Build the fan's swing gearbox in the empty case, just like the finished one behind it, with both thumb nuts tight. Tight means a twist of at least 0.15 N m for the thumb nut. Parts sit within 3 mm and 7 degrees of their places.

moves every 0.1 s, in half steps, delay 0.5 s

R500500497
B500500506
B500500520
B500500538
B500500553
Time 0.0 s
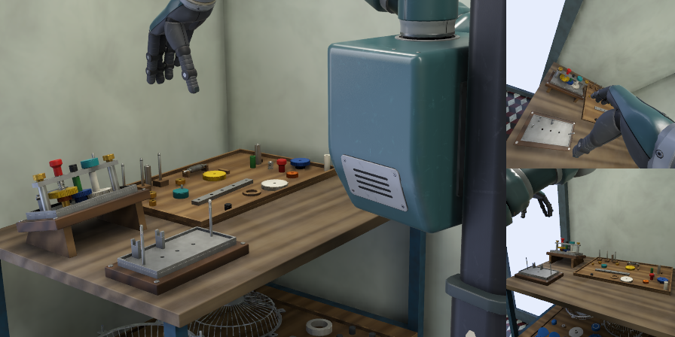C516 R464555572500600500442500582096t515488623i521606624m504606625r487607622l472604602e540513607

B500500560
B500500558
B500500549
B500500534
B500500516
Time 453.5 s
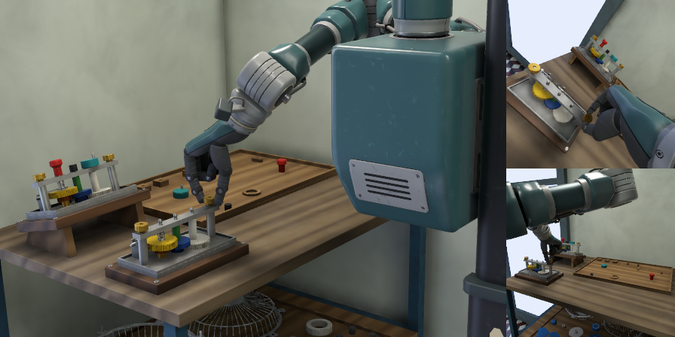C516 R475605583500600500412500548009t515529625i515562626m507544572r490541564l478540558e551534631

Rt497508499i503492499
Rt504509499i497492498
Rt508510499i495491498
Rt508505500i496494499
Ri496495499
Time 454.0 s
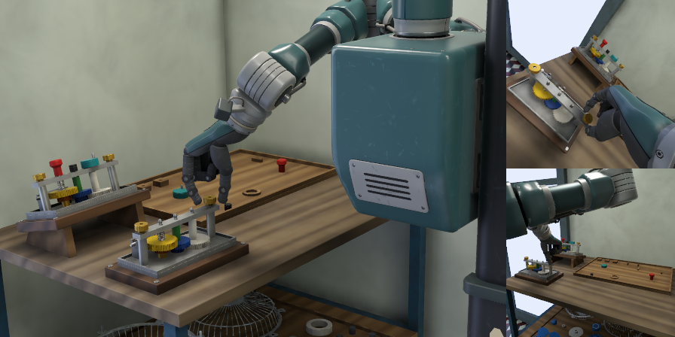C516 R475605583500600500412500548009t502529625i527562626m507544572r490541564l478540558e551534631

Rt508504500i496496498
Rt509504499i495496497
Rt510504498i495496497
Rt510505498i494495498
Rt510506498i494494498
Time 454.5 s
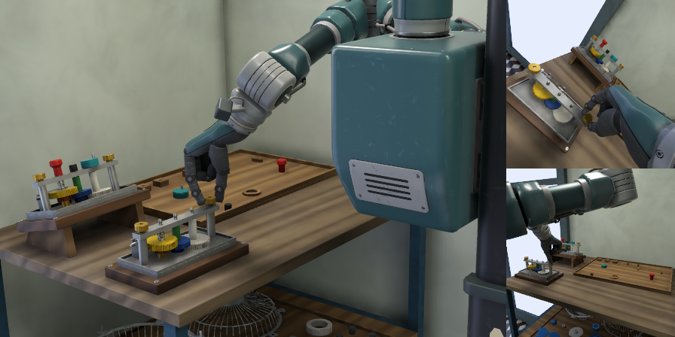C516 R475605583500600500412500548000t503536624i527555626m507544572r490541564l478540558e551534631

Rt509507498
Rt508508498
Rt504499500i498501500
Rt503496500i499504500
Rt502495500i499505500
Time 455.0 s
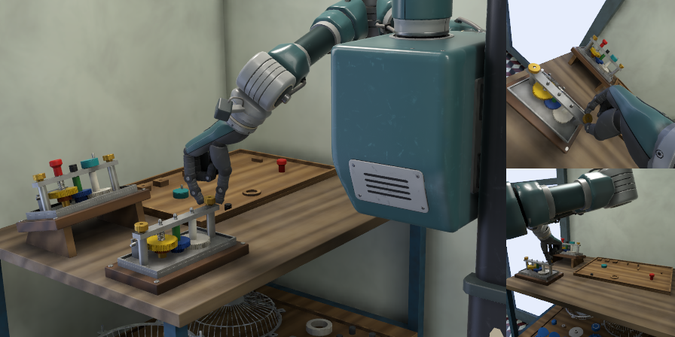C516 R475605583500600500412500548005t509532624i520560626m507544572r490541564l478540558e551534631

Rt497497499i503503499
Rt490500500i508500500
Rt486505500i513496500
Rt486507500i512493500
Rt493508499i506492499
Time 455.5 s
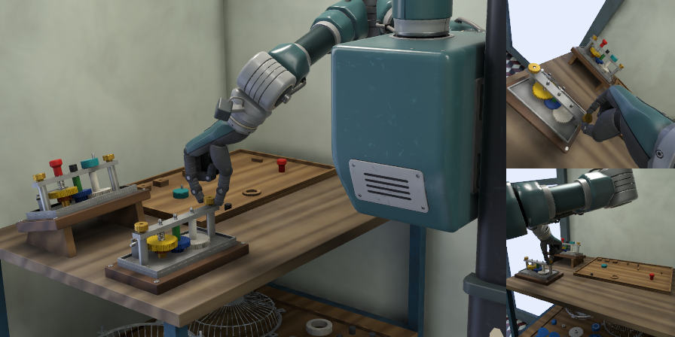C516 R475605583500600500412500548011t516528625i515563626m507544572r490541564l478540558e551534631

Rt501509500i499492499
Rt507510499i495491498
Rt509506500
R500500497i496495499
Rt508503499i496496498
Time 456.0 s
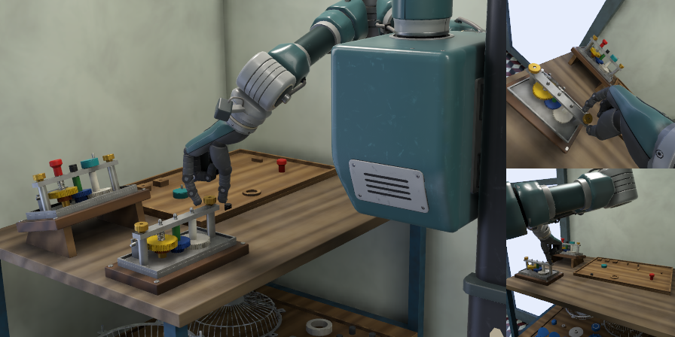C516 R475605583500600500412500548007t501531625i529560626m507544572r490541564l478540558e551534631

Rt508504499i495496498
Rt509504498i495496497
Rt510505499i495495498
Rt510506498i494495497
Rt510507498i495494498
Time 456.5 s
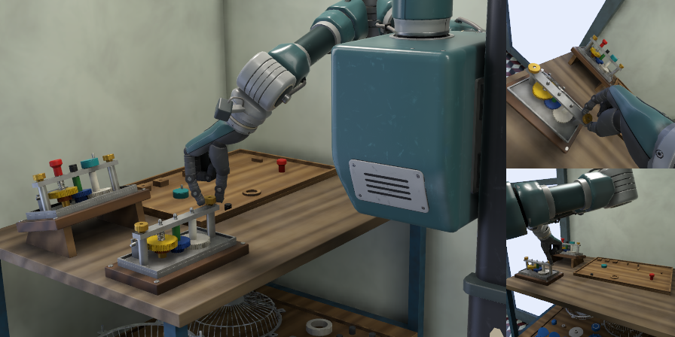C516 R475605583500600500412500548000t503535624i527556626m507544572r490541564l478540558e551534631

Rt509508498
Rt505499500i498501500
Rt503497500i498503500
Rt502495500i498505500
Rt499496500i500504500
